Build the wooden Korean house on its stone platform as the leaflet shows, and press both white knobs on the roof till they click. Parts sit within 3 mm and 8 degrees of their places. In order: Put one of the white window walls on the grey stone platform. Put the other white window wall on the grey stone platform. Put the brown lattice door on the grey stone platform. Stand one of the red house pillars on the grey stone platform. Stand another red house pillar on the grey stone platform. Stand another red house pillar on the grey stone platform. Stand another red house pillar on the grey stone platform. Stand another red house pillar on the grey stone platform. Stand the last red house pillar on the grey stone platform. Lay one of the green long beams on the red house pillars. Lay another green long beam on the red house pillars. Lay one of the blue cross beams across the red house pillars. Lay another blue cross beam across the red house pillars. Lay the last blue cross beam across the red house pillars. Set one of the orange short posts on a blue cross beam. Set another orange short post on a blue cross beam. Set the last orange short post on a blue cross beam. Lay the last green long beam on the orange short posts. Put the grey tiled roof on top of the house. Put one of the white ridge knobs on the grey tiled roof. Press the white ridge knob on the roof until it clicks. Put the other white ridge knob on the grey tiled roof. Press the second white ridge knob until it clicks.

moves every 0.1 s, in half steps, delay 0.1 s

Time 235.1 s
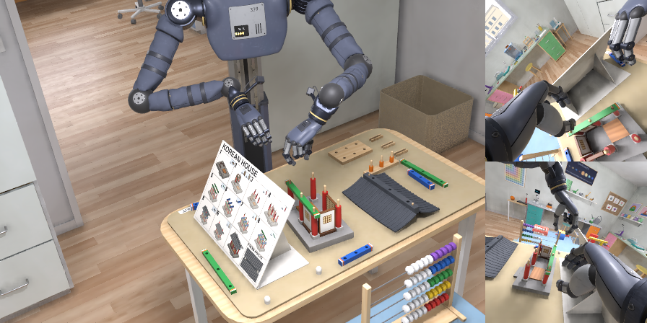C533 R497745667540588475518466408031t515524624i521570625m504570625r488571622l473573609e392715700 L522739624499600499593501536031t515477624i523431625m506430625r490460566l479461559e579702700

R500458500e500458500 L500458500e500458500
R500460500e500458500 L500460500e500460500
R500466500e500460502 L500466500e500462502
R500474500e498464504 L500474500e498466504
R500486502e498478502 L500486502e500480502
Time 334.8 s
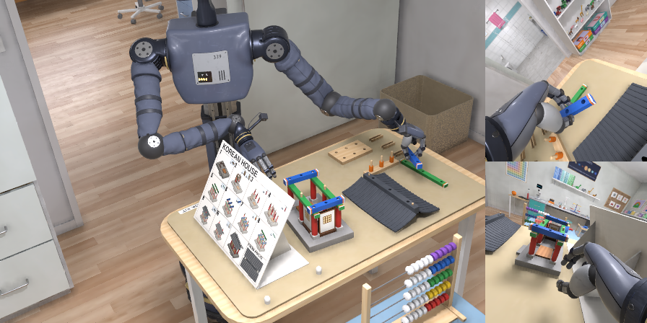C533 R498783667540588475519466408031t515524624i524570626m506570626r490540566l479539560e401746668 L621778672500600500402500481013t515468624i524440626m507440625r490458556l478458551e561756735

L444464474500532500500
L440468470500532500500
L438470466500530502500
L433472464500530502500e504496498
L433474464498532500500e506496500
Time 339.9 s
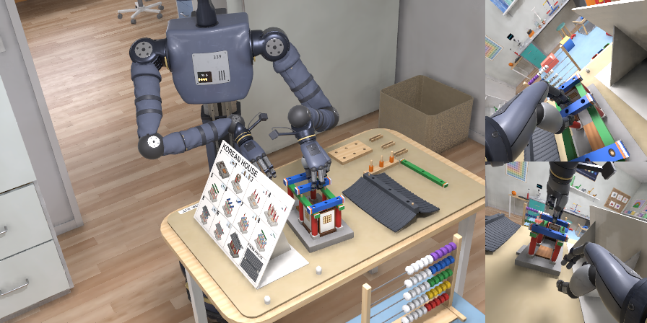C533 R498783667540588475519466408031t515524624i524570626m506570626r490540566l479539560e401746668 L532769627501600498461502592013t515468624i524440626m506440626r490457556l478458551e553759715

L498504500
L498504500
L500504500
L500504502
L500504502
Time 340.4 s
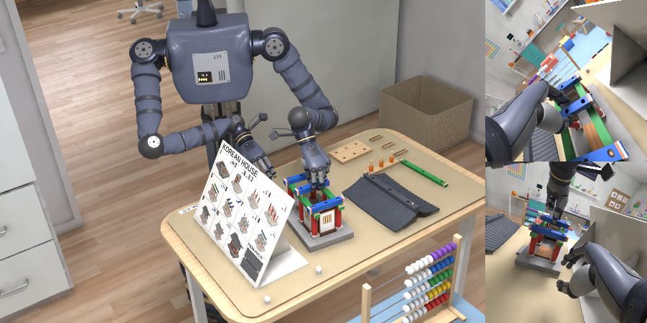C533 R498783667540588475519466408031t515524624i524570626m506570626r490540566l479539560e401746668 L532770627501600498461502592013t515468624i524440626m506440626r490457556l478458551e553759716

L500504500
L500506500
hold
L500502500
hold
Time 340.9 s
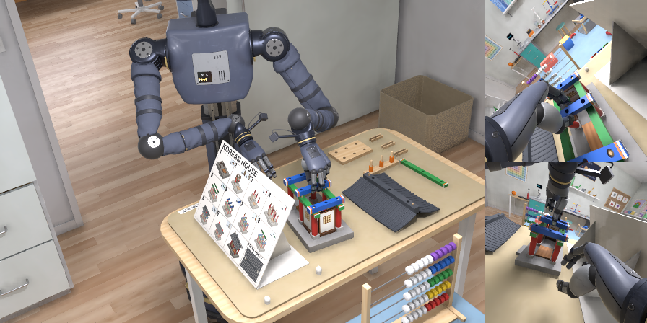C533 R498783667540588475519466408031t515524624i524570626m506570626r490540566l479539560e401746668 L532772627501600498461502592013t515468624i524440626m506440626r490457556l478458551e553760717

hold
L500502500
L500506502
L498510502
L498510500
L500508500
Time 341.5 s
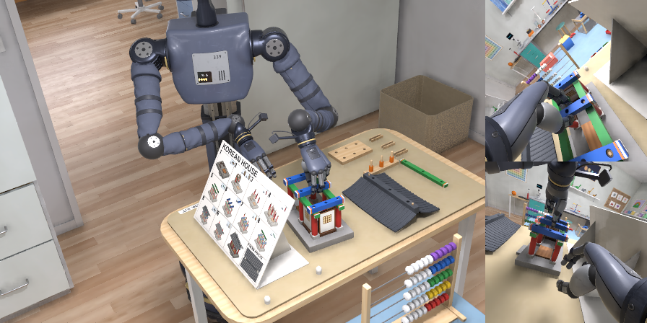C533 R498783667540588475519466408031t515524624i524570626m506570626r490540566l479539560e401746668 L532773628501600498461502592013t515468624i524440626m506440626r490457556l478458551e553760718

hold
L500502502t500486496i498509497
hold
hold
hold
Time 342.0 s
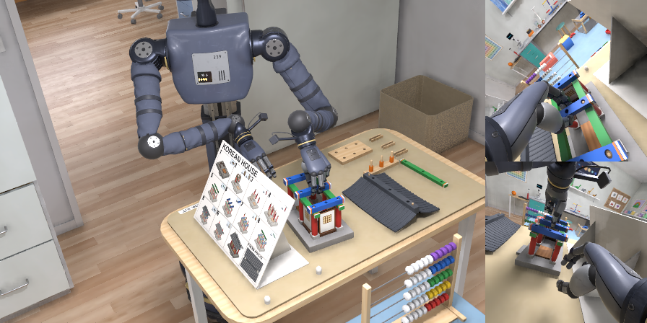C533 R498783667540588475519466408031t515524624i524570626m506570626r490540566l479539560e401746668 L532774628501600498461502592013t514468624i524441626m506440626r490457556l478458551e553760718

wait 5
Lt501489497i499507498m500506498
Lt501496499i500503499m500502499
Lt500501500i500499500m500499500
Lt500502500i500498500m500498500
Lt500503500i499497500m500497500
Lt500504500i500496500m500496500
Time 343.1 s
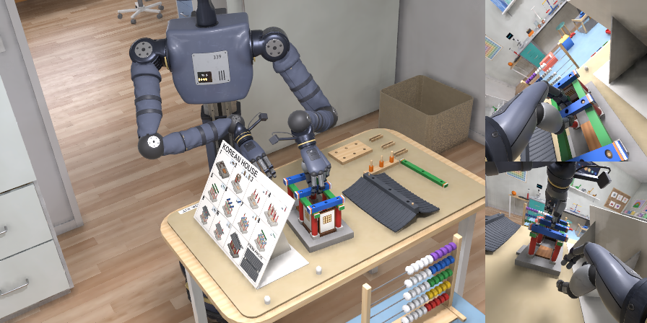C533 R498783667540588475519466408031t515524624i524570626m506570626r490540566l479539560e401746668 L532774628501600498461502592016t514470624i524439626m506438626r490457556l478458551e553760718

Lt500507500i500491500m500492500r500500503l500500502
Lt501504500r500500504l500501504
Lr500502504l501503504
Li500499499r500502506l501502505
Lr500502505l500500503
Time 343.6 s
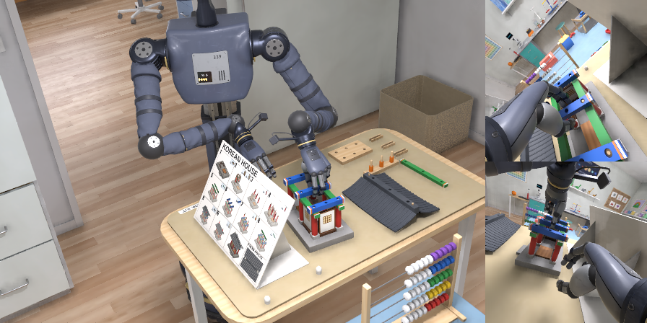C533 R498783667540588475519466408031t515524624i524570626m506570626r490540566l479539560e401746668 L532774628501600498461502592031t515476624i524430626m506430626r490457560l478459554e553760718

Lr500501504l500500503
Lr500500502
Lr500500502
Ll500500501
L500498500
L500492500
L500482500
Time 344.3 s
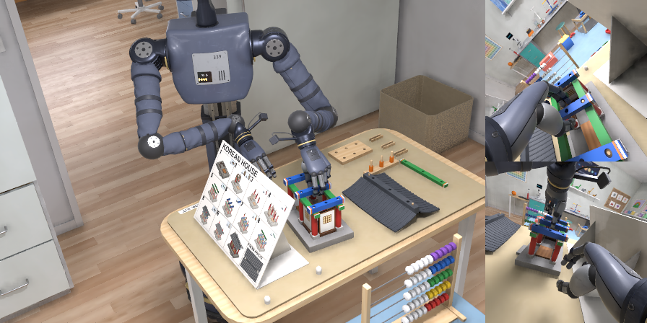C533 R498783667540588475519466408031t515524624i524570626m506570626r490540566l479539560e401746668 L532774628501600498461502592031t515476624i524430625m506430626r490459566l478461559e553760718

L500472500
L502468500
L500474500
L500484500
L500492500
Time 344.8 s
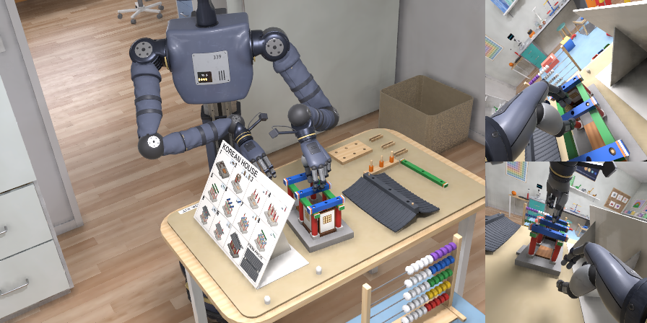C533 R498783667540588475519466408031t515524624i524570626m506570626r490540566l479539560e401746668 L532767628501600498461502592031t515476624i524430625m506430626r490459566l478460559e553759715

L500496500
hold
hold
hold
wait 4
L517494515500502500500
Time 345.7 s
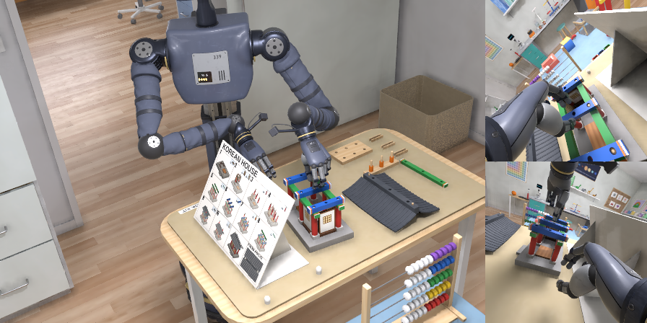C533 R498783667540588475519466408031t515524624i524570626m506570626r490540566l479539560e401746668 L532767628501600498461502592031t515476624i524430625m506430626r490459566l478460559e553759714

L534486534502504500500
L551478547502506502500
L560476554502508502500
L564482560502508502500
L564488560502508502500
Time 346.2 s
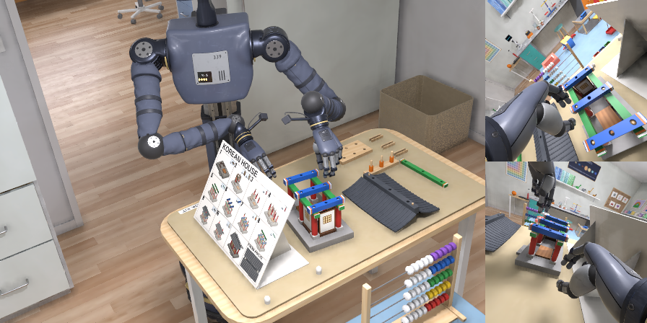C533 R498783667540588475519466408031t515524624i524570626m506570626r490540566l479539560e401746668 L546762640500600499467500594031t515476624i524430625m506430626r490459566l478460559e563754728

L564496562502508500500
L564500562500508500500
L564504564500508500500
L564508564502508500500
L562512564502508500500
